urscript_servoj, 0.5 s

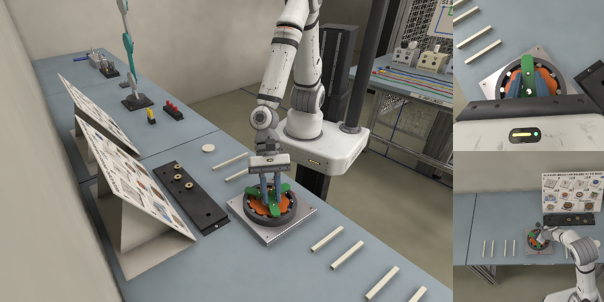R joints -8 17 130 88 22 61, 543 152 71, 44 44 -78, 71 -70 0, 24. Torso joints 455. Camera 1033 436 619, -61 -55 -56, -65 76 -4
servoj([-0.1389, 0.3016, 2.2624, 1.5350, 0.3859, 1.0681])
rq_move(199)
set_torso([0.455])

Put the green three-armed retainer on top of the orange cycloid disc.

servoj([-0.1370, 0.3267, 2.2687, 1.6108, 0.3871, 0.9870])
rq_move(228)
